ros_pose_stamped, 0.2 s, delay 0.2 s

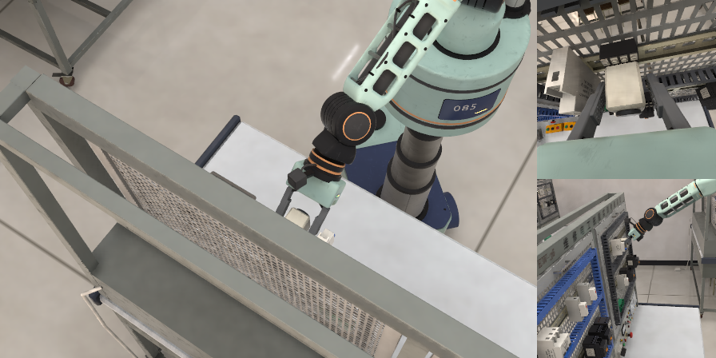R 537 -541 641, 53 -55 -64, -72 -70 0, 54. Camera 1014 -648 1782, -46 7 -88, 21 98 -3
pose: {position: {x: 0.5371, y: -0.5408, z: 0.6414}, orientation: {x: 0.835, y: -0.352, z: 0.390, w: 0.166}}
gripper: {position: 0.0540}

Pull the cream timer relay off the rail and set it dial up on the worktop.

pose: {position: {x: 0.5384, y: -0.5414, z: 0.6411}, orientation: {x: 0.835, y: -0.352, z: 0.390, w: 0.166}}
gripper: {position: 0.0112}
